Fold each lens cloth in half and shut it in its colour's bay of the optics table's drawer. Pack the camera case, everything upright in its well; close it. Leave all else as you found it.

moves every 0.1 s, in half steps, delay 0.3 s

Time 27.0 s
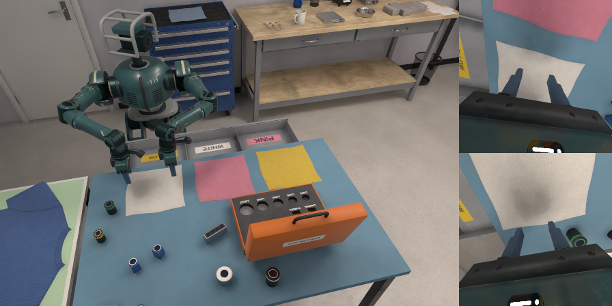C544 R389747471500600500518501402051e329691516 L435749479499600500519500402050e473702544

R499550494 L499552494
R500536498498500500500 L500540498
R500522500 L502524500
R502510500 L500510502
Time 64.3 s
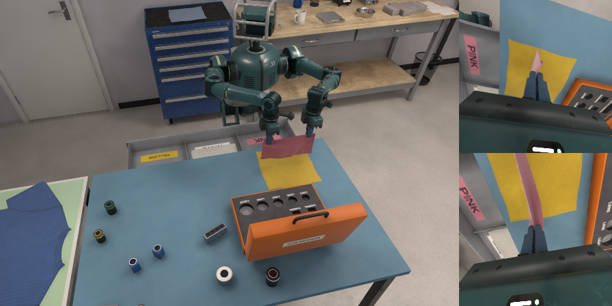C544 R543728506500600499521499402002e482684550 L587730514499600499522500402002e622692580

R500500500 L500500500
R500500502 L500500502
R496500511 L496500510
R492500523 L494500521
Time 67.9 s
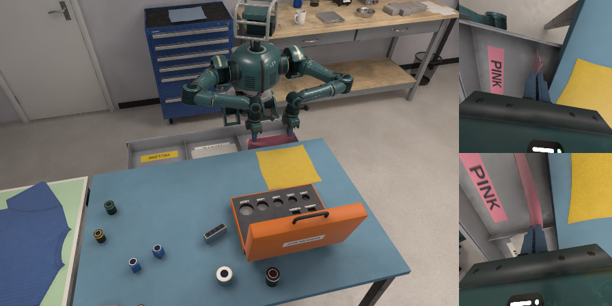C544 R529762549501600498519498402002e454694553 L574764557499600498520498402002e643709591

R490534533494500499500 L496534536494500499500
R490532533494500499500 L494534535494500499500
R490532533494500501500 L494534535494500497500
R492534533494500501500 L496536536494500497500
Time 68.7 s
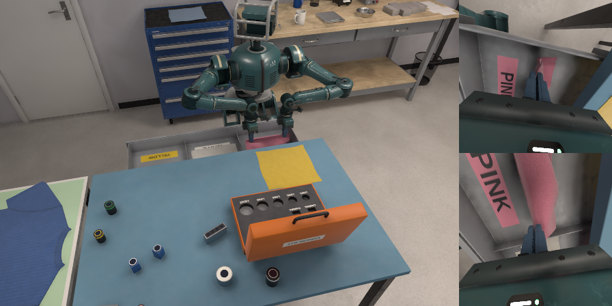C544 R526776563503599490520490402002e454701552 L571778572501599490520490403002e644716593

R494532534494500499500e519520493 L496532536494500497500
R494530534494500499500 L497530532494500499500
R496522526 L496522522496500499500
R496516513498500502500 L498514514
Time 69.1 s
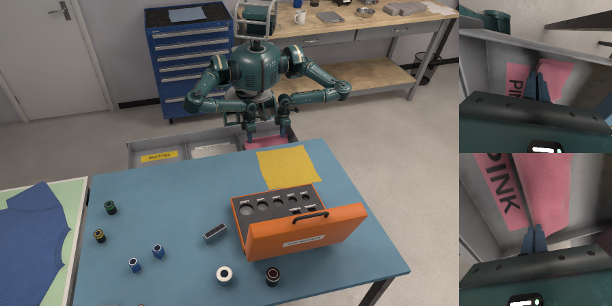C544 R525782569503599486519486403002e456705551 L570784578502599486520486403002e643720593

R495508505 L499508506
hold
hold
hold
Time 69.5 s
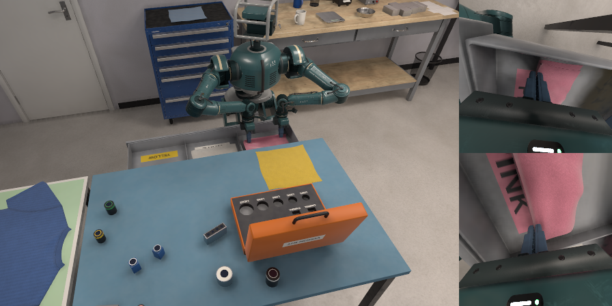C544 R524787575504599483519483403002e459709550 L569789584502599483520483403002e642724593

hold
R501492494 L503492496
R502484488502500500500 L502482490502500498500
R501474482506500501500 L503472482506500499500
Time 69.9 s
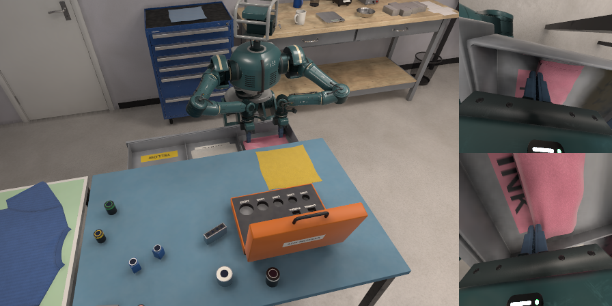C544 R524787575504599483519483403002e459709550 L569789584502599483520483403002e642724593

R500468478508500503500 L504466476506500501500
R502464476508500503500 L506462477508500501500
R502464474506500501500 L508462477508500501500
R505466472506500501500 L508464475506500501500
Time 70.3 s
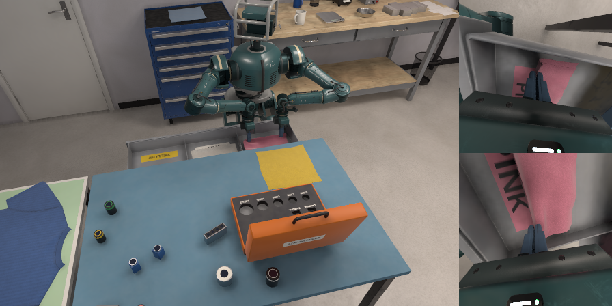C544 R524782572503599487519487403002e456704551 L569784580502599486520486403002e643720593

R504466474506500503500 L509466473506500501500
R505466472506500503500 L509466471506500499500e501472496
R505466472506500503500 L507466471506500499500e501472496
R503466470506500503500 L505468470506500501500
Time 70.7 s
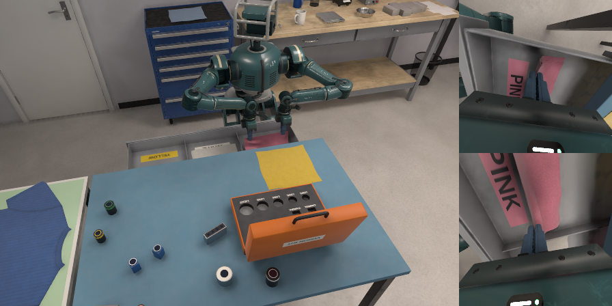C544 R525776567502600491519491402002e454701552 L570777576500600490520491402002e644717593

R503468468 L507470471
R506470466504500501500 L509470469504500499500
R506468466506500501500 L509468469506500499500
R505472468506502503500 L509470469
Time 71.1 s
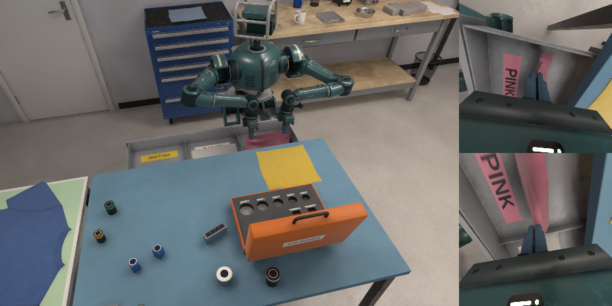C544 R527767560501600495520495402002e453696553 L571769569499600495520495402002e644711593

R505476468504500503500 L512474468504500501500
R506478465502500502500 L510478463
R509480459 L509484459
R509486459 L511488459
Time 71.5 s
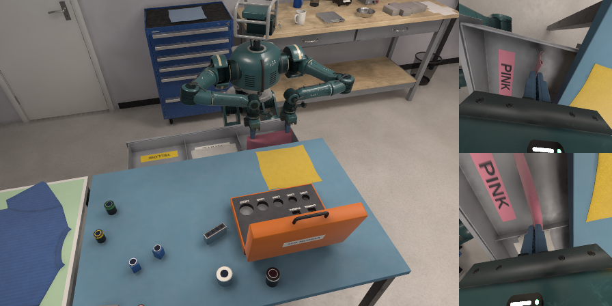C544 R528761554501600499519499402002e453694553 L573763563499600499520499402002e643708592

R509492461500500500500 L511490459
R505496470 L507494469
R501498482 L503496482
R499500492 L501498492
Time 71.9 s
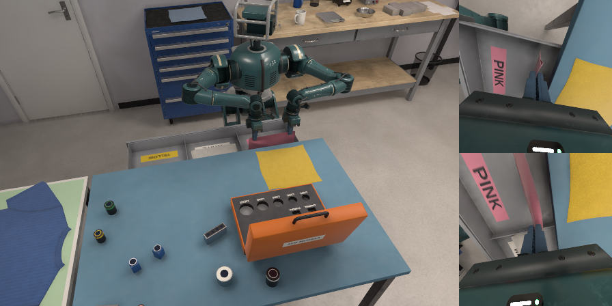C544 R530758545500600500519500402002e455693552 L575760554499600499520500402002e642707591

hold
hold
hold
hold
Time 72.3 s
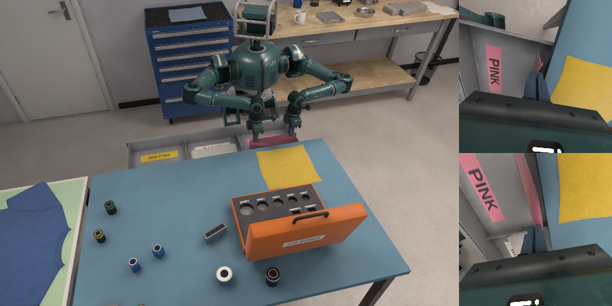C544 R530758543501600500519500402002e455693552 L575759552499600499520499402002e641706590

hold
hold
hold
hold
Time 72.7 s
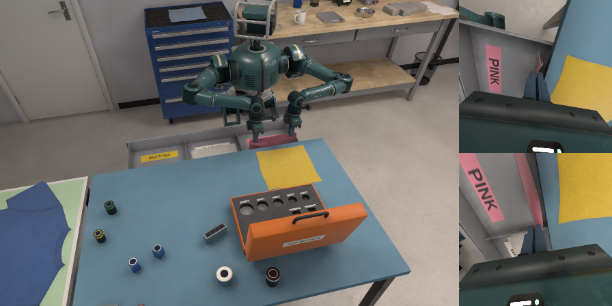C544 R530758543501600500519500402002e455693552 L575759552499600499520499402002e641706590

hold
R498508498 L502510500
R498518498 L504518501
R500526500 L502526502
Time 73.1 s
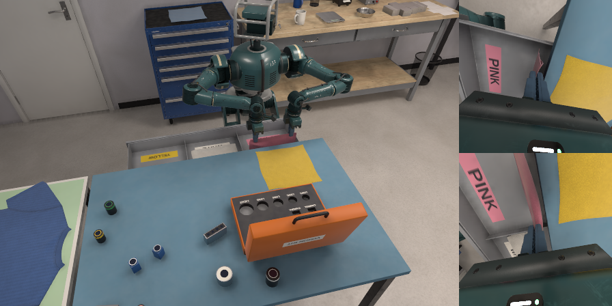C544 R530758543501600500519500402002e455693552 L575759552499600499520499402002e641706590

R499528506 L501528506
R495524517 L499524518
R493516527 L497518528
R492510533 L496514534
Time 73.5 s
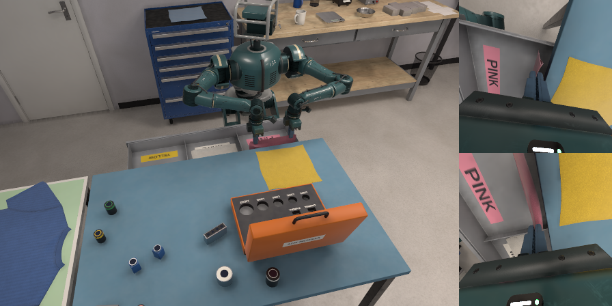C544 R530762543500600500519500402002e456695552 L575764552499600499520499402002e641709590

R492508535 L496510536
R490510535 L496510538
R490510535 L496510538
R490512535 L496512536
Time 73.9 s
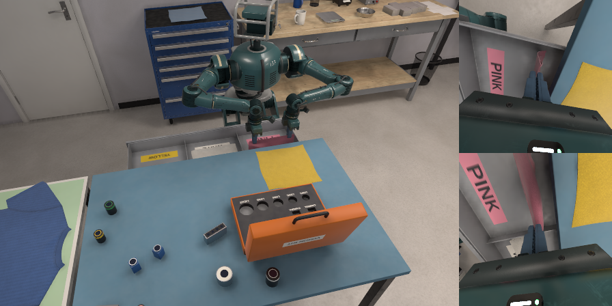C544 R529765550501600500519500402002e454696552 L574766559499600499520499402002e643710592

R490516535498500502500 L494512534
R490518533 L494516534498500498500
R491520531496500499500 L497518532496500497500
R491522531496500499500 L497520530496500497500
